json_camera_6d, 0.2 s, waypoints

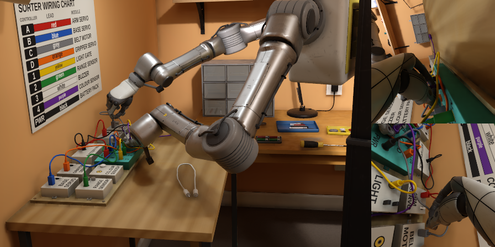R -260 -23 1704, -33 75 57, -68 23 -70, 0, tips 19 45 122, 20 55 123, 7 48 68, -11 46 60. L -189 64 1538, -69 31 65, -57 33 -76, 0, tips 18 -41 121, 19 -62 124, 7 -49 68, -11 -46 60. Base. Camera 545, -4 -96 -28
{"right": {"position": [-0.260, -0.023, 1.704], "rotation": [0.655, 0.622, -0.429, -0.678, 0.233, -0.697], "gripper": 0.000, "thumb": [0.019, 0.045, 0.122], "index": [0.020, 0.055, 0.123], "middle": [0.007, 0.048, 0.068], "ring": [-0.011, 0.046, 0.060]}, "left": {"position": [-0.189, 0.064, 1.538], "rotation": [0.451, 0.891, 0.050, -0.567, 0.329, -0.755], "gripper": 0.000, "thumb": [0.018, -0.041, 0.121], "index": [0.019, -0.062, 0.124], "middle": [0.007, -0.049, 0.068], "ring": [-0.011, -0.046, 0.060]}, "base": [0.000, 0.000, 0.000]}

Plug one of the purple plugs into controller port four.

{"right": {"position": [-0.262, -0.017, 1.691], "rotation": [0.650, 0.621, -0.439, -0.688, 0.236, -0.686], "gripper": 0.001, "thumb": [0.023, 0.076, 0.103], "index": [0.026, 0.028, 0.102], "middle": [0.007, 0.048, 0.067], "ring": [-0.011, 0.045, 0.061]}, "left": {"position": [-0.187, 0.073, 1.541], "rotation": [0.455, 0.890, 0.045, -0.567, 0.328, -0.755], "gripper": 0.000, "thumb": [0.022, -0.071, 0.106], "index": [0.025, -0.033, 0.103], "middle": [0.007, -0.048, 0.068], "ring": [-0.011, -0.046, 0.061]}, "base": [0.000, -0.001, 0.000]}
